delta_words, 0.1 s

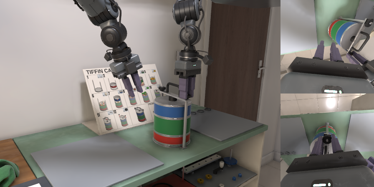R 169 205 871, 0 100 0, -71 0 -70, 29. L -16 190 856, 33 93 18, 81 -37 45, 24. Base. Camera 414, 0 23 97, 100 -1 0

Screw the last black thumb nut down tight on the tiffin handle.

R down 1 cw 16 close 29 L right 0 B500500500
